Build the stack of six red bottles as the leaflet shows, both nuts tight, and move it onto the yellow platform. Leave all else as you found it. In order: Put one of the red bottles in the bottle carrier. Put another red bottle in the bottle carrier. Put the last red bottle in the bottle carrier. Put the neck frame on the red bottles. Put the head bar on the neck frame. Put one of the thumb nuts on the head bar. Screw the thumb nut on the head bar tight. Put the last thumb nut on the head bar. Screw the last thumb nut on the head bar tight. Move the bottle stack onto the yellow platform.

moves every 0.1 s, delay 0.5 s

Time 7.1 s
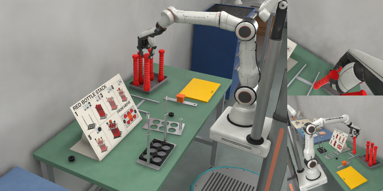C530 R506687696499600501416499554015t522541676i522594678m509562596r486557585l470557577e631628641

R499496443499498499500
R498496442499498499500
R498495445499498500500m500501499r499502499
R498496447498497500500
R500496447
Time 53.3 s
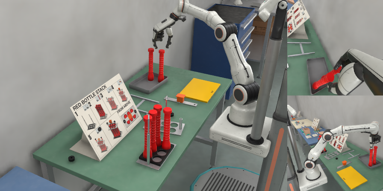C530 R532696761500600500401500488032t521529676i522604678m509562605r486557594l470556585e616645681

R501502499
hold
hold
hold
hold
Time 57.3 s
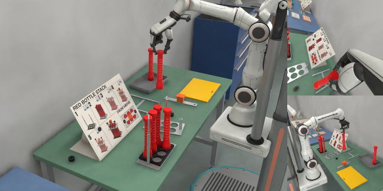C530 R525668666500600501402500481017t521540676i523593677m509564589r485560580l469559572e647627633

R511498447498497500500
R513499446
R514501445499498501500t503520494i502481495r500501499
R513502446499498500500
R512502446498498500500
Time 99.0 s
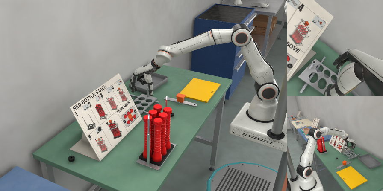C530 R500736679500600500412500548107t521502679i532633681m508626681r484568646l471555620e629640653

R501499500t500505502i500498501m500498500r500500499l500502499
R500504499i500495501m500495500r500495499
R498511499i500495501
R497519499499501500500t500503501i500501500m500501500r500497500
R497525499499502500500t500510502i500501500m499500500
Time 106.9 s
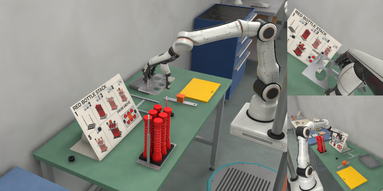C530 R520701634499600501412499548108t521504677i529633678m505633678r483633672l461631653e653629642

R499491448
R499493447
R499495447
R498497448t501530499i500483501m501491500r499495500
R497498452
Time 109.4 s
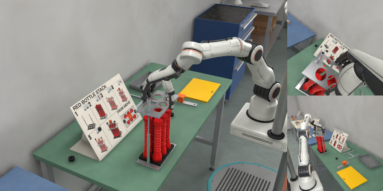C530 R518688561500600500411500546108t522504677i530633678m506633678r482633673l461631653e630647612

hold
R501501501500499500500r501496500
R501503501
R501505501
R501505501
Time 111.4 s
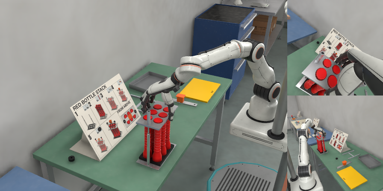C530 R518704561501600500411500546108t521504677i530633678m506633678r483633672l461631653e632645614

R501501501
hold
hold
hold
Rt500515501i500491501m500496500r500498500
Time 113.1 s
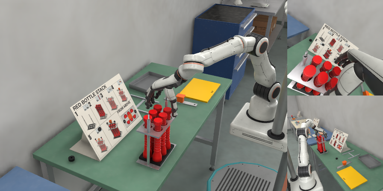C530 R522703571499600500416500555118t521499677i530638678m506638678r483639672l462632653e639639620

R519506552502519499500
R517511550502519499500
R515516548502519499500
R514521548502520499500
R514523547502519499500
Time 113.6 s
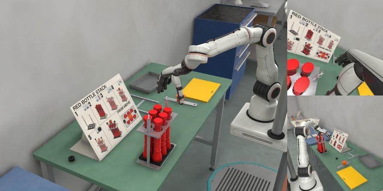C530 R535699601498600500438499579129t521492676i530642678m506642678r483643672l461642649e650632631

R514525547502519499500
R513526547502519499500
R513526546502519499500
R513527547502519499500
R512527547502518499500
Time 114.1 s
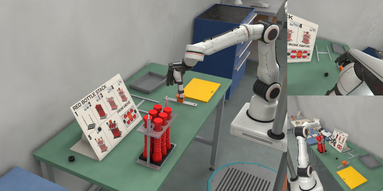C530 R544706627498600501470498595129t521491677i530642678m506642678r483643672l461642649e654630637

R511527547502517500500
R513528547502516500500
R514527545501515499500
R513526543501513499500
R510524539502510500500
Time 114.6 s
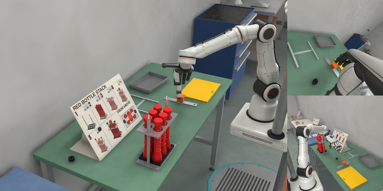C530 R551720652500600503505497600129t521491677i530642678m506642678r483643672l461642649e651630641

R509520532502508500500
R508517524501506500500
R506512515501503500500
R504508508
R502503503501501500500
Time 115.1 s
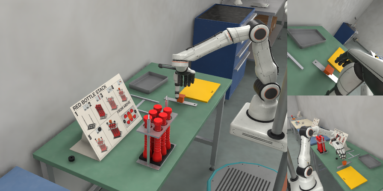C530 R557734677501600503534496594129t521491677i530642678m506642678r483643672l461642649e645632645

hold
hold
hold
hold
Rt500498500i501502500m500501500r500488501l500498501
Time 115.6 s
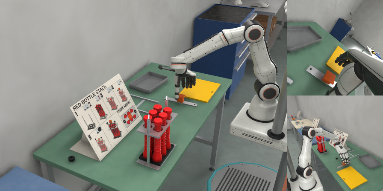C530 R560743688502600504542495591129t521491677i530642678m506642678r483643672l461642649e642633648

Rt500496499i502504499m501504500r500450491l502471508
Rt500494499i503506499m503506500r502422460l508429493
Rt500495499i503505499m503506500r503431427l510416456
Rl506446431
Rl502483447
Rl500502479
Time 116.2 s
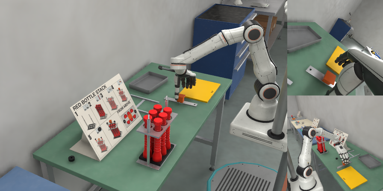C530 R560743688502600505543495590132t521490677i530643678m506642678r483636673l461641649e641633648

Rr500500497l501500497
Rr500500497l501500497
Rr500500497l501500497
Rr500500497
Rr500500497l500501498
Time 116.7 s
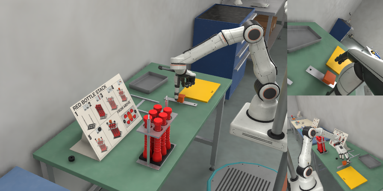C530 R560743688502600505543495590136t521485675i534649677m509649678r486556600l469554590e641633648

Rr500501498
Rr500501498l500501499
R501500500t500508502i500497501m500497500
R501503501t500514502i500492501m500492500
R502506502t500516501i500488501m500488500
R502508502t500512500i500488500m500488500
R501508502t500510500i500489500m500488500
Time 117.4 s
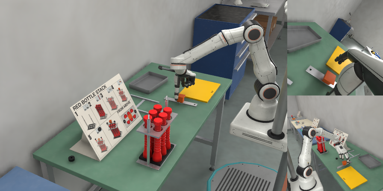C530 R560743688502600505543495590136t521484675i534649677m509649678r486557595l470555585e641633648

R501509501500500500500t500511500i500489500m500488500
R501509500t500514500i500489500m500488500
R501509500t500512500i500489500m500488500
R502508501t500510500i500489500m500488500
R502509501t500509500i500489500m500488500
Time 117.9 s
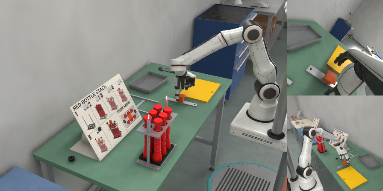C530 R560745689502600505543495590114t521501677i534636678m509637678r486557594l470555585e640634648

R502509500t500499500i500495500m500494500
R501508500t500505499i500497499m500497499r500500499l501500499
R501506501t500499500i500498500m500498500r501500500l501500500
R501503501t500503500i500495500m500496500r501500500
Rt500505500i500497500m500497500r500500499
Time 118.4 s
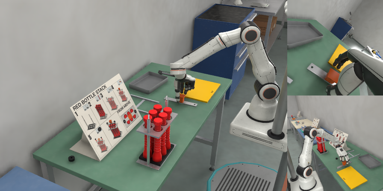C530 R560751689502600505543495590076t521519677i534617678m509617678r486557594l470555585e638635649

R501499500t501519497i499491499m500492498r499500496l500501497
Rt500501500i500499500m500499500r499500500l500501500
Rt500498501i500499501m500499501l500500501
Rt499498501i501496500m500496501
R501498500t500509500i500488500m500489500r500500501
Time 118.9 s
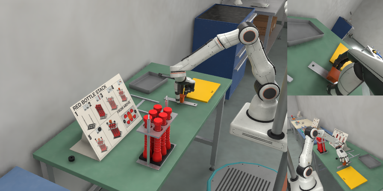C530 R560755689502600505543495590067t521522677i533611678m509610678r487557594l470555584e636636649

Rt500512500i500487500m500488500
R501496501t500511500i500488500m500488500
R501491501t500510500i500488500m500489500
R501485500t500506500i500493500m500489500
R501481500t500505498i499498499m500499499r500500499l500500499
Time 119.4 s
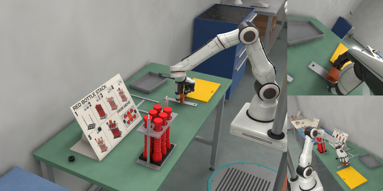C530 R560755689502600505543495590053t521529677i534604678m509604678r486557594l470556585e636636649

R501480500t502518494i498493497m500496496r500500496l501500496
R501482500t503530490i498488495m499491494
R501488500t503527491i498487495m499489494r500500496l501501496
Rt503528491i498483495m499486495r500500496l501501496
Rt503527491i498484495r500500496
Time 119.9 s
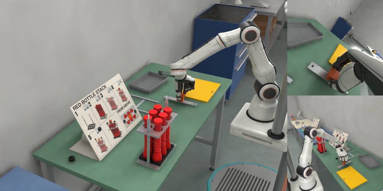C530 R560751689502600505543495590028t521539678i534589679m509588679r486557594l470556585e637635649

Rr500501496l501501497
Rr500501496l500501497
R501497499
R498493494500499500500r500501496l500501497
R495487487500497500500
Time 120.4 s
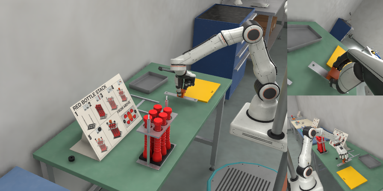C530 R560745689502600505543495590024t521544676i533589678m508589677r486557588l470557579e640634648

R490478476500494500500l500501497
R486471467500491500500r499502498l500501498
R484467461500489500500
R484466459500487499500
R485465460500486499500r500502499
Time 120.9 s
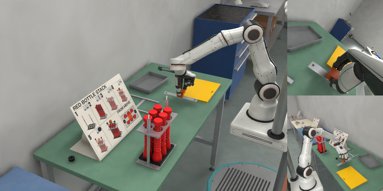C530 R559743687502600505542495591024t521543676i533589678m508589677r486558582l470558575e640634648

R485466459499485500500
R484466459499483500500
R484465460499482500500
R484463461499482500500
R485463464499482500500
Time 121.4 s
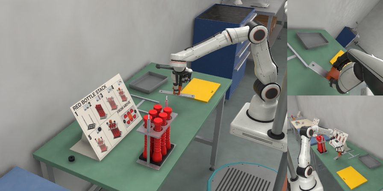C530 R551727668502600506523493597024t521543676i533589678m508589677r486560580l469559572e644632643

R484462464499481500500
R483463463499480501500
R483465461500481501500
R484466460500481500500
R485469458499481500500
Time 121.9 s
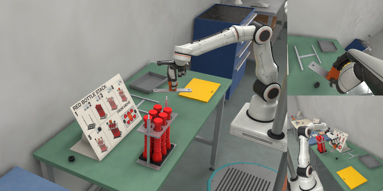C530 R542709646501600507491493599024t521543676i533589678m508589677r486561579l469559572e647632638

R486472455499481501500
R488476452499481501500
R489480449499482501500
R489485449499483501500
R489488446499483501500
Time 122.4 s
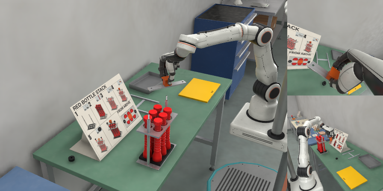C530 R532690624500600508456493589024t521543676i533589678m508589677r486561579l469559572e646632634

R489490445499484501500
R490491445499485501500
R490494449499488501500
R491496456499490501500
R493499464499492501500
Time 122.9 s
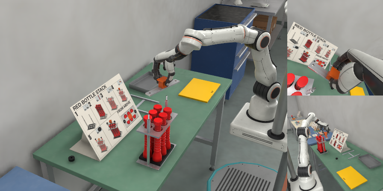C530 R526680600498600508431493572024t521543676i533589678m508589677r486561579l469559572e641636626

R495500472499494501500
R497502483
R498503491498498501500
R499502497
hold
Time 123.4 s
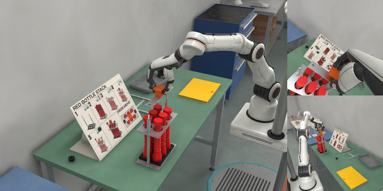C530 R520676571497600508415493552024t521543676i533589678m508589677r486561579l469559572e632645613

hold
hold
hold
hold
R502499502
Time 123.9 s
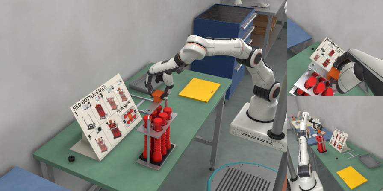C530 R518678562495600507412493547024t521543676i533589678m508589677r486561579l469559572e628650609

hold
R501498502
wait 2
R501502501501500499500
R501505501
R500506500500500499500
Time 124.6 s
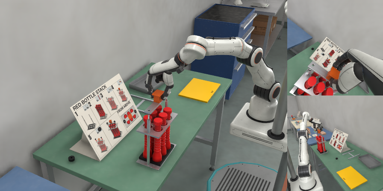C530 R518678562495600506412493547024t521543676i533589678m508589677r486561579l469559572e629649609

R501504501
R501504502
R502504502
R502503501
R501503501
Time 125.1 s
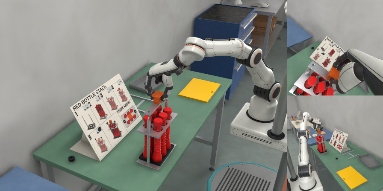C530 R518680562496600507412493547024t521543676i533589678m508589677r486561579l469559572e628650609

hold
R501499501
hold
hold
R502502501
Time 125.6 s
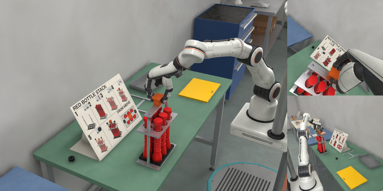C530 R518683562497600507412494547024t521543676i533589678m508589677r486561579l469559572e629649610

R503506500
R502508500
R501507501
R501507501
R502506500
R501504500
hold
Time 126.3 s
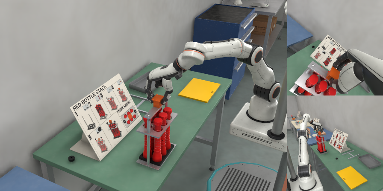C530 R518685562497600507412494547024t521543676i533589678m508589677r486561579l469559572e630648610

R501501501
hold
R501502501t502520495i498488497m500490496
R501501500t501507499i499496499m500496499
Rt500499500i500501500m500501500
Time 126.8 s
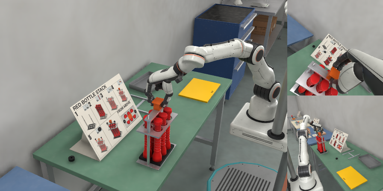C530 R518688562496600507412493547024t521543676i533589677m508589677r486561579l469559572e631647611

R501500500
R501498501t500499500i500502500m500502500
R502491501500499500500t500498500i500502500m500502500
R504481503500498500500t500495500i500506500m500507500r500499502l500499502
R508467510500495500500t500488500i500513500m500513500
R512459518500493500500t501481499i500519499m500518499r500497508l501497507
R519467527499492500500i500517500m500515500r500498506l501498504
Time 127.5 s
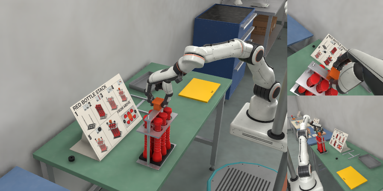C530 R518688562496600507412494547028t521541676i533590678m508590678r486561579l469559572e631647611

R524483532499491500500t500493500i500507500m500506500l501498508
R526492538499490500500t500501501i500499501r500500503
R526498543499488500500i500496500r500500503l501499505
R523505548499487500500r500500503
R518511551499486500500t500501500r500500503l500500502
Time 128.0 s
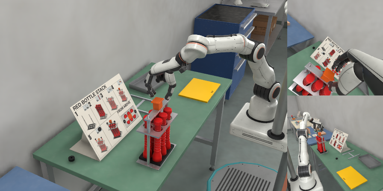C530 R520676566496600507409494541054t521529676i533604678m508604678r486559583l469558575e634644614

R510517553499486500500r500500503l500500501
R501523550499486500500
R495530548499485500500r500499502
R495535545500485500500
R499538543500485500500
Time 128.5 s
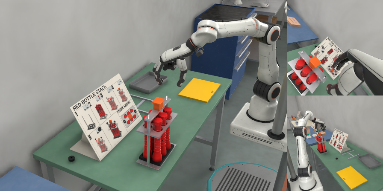C530 R533673586495600504402494520066t522523677i533609678m508610678r486558590l470555583e657629635

R504541539499486500500
R507544537499486500500
R508545533499487500500
R508546531499488500500
R508548530500489500500
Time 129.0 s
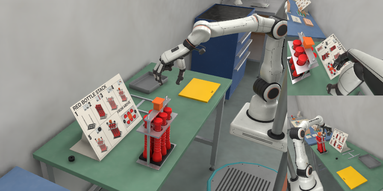C530 R534688613495600502401495491065t522523677i533609678m508610677r486557593l470555584e670627645

R508550528500491500500
R508550525500493500500
R508547523500495500500
R509544521
R508539518
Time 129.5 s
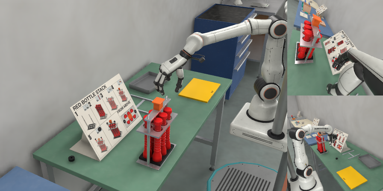C530 R537712631495600499406495466065t522523677i533609678m508610677r486557594l470555584e670627646

R507532514
R505524510
R503516506
R502508503
hold
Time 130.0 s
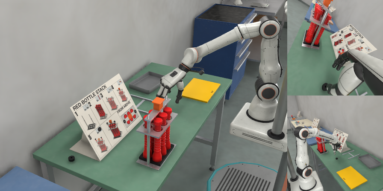C530 R540738644495600497411495454065t522523677i533609678m508610677r486557594l470555584e661628649

hold
R501499500
hold
R501502500t500505500i500495500m500496500
R501508499
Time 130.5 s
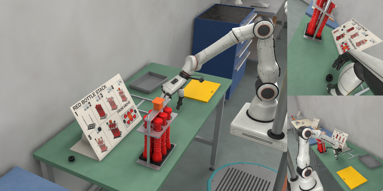C530 R542750649496600498411495455065t522523677i533609678m508610677r486557594l470555584e655629651

R501513498m500496500
R501515499t500504500i500496500m500496500
R502513501t500504500m500496500
R502509502t500502500i500499500m501500500
R501505501t500511498i500495499m500496499r500501498l500501498
Rt499501500i501500500m501500500r499500500l501500500
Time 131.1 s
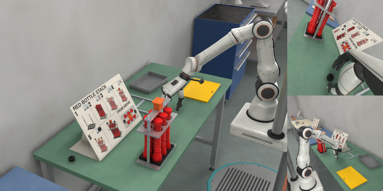C530 R542753649496600498411495455057t522527677i533605678m508607677r486557594l470555584e654629651

Rt500509498i500496499m500495499r500500498l501500498
Rt500496501i500502501m500500501r500500501l500500501
Rr500500501l500500501
Rt499500501i500498501m500498501
R501500501t499507501i500491500m500491500
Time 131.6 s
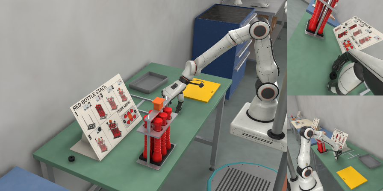C530 R543758649496600498411495455046t522533676i533600677m509602677r486557593l470556583e651630652

Rt499509501i500487500m500488500
R501500501t499511500i500487500m500488500
R501497500t500504500i500496500m500497500
R501493500t501508498i499497499m500497499r500500499l500500499
R501488500t502520494i498492497m499492496r500500496l500500496
R501485500t503530489i498486495m499486494l501501496
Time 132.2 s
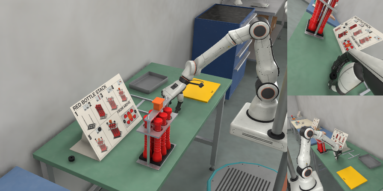C530 R542758649496600498411495455036t522538677i534595678m509596678r486557594l470555585e651630652

R502486500i498485495r500500496l501501496
R502490501t503528490i498484495m500485494r500500496l501501496
R501494501r500501496
Rr500501496l501501497
Rt502528490r500501496l500501497
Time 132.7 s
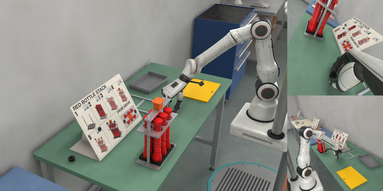C530 R542755649495600498411495455022t522545676i533588678m509589678r486557592l470555583e653630652

hold
Rr500501496l500501497
hold
hold
R501499500r499502498l500501498
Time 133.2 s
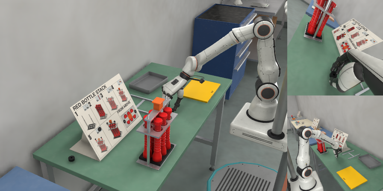C530 R543751649495600498411495455020t522547676i534587678m509588677r486558586l470557577e655629651

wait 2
R500490500
R500478500
R502463500
R503451500
R502445501
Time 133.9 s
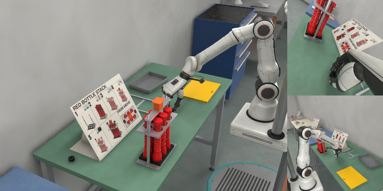C530 R543751649495600498411495455020t521547676i534587678m509588677r486560580l469559572e655629651

R500444502
R500444502
R501445501
R500445501
R500445500
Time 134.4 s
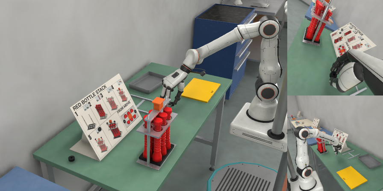C530 R543737649495600498411494455020t521547676i534587678m509588677r486560580l469559572e663627649

R500446500
R500445500
R499449500
R499456500
R501466501
